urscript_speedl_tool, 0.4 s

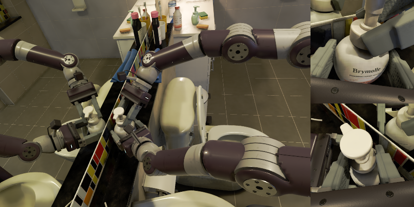R -180 510 468, -57 60 -57, -71 -1 70, 43. L -182 557 465, -55 23 80, 83 1 56, 82. Camera 616, -9 69 72, 99 13 0

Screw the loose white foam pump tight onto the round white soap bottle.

speedl(in_tool([0.004, 0.003, 0.007, -0.72, -0.01, 0.54]), a=5) # right
rq_move(159) # right
speedl(in_tool([0.000, -0.001, 0.000, 0.00, 0.00, 0.00]), a=5) # left
rq_move(110) # left
